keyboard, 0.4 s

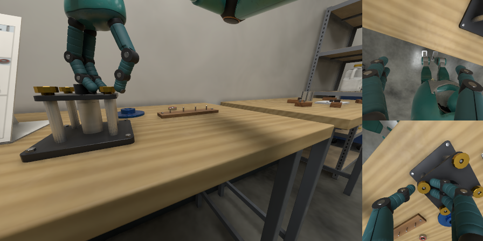R -130 -9 224, 0 100 0, -98 0 20, 28, tips 0 -23 146, 12 22 147, -12 22 147. L -264 -79 -13, 0 100 0, 76 0 65, 126, tips 0 75 145, 12 -74 147, -12 -74 147. Base. Camera 100, 0 26 97, 100 0 0

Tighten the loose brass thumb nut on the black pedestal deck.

R> s1 x9 thumb 0 6 0 index 0 -5 0 middle 0 -5 0
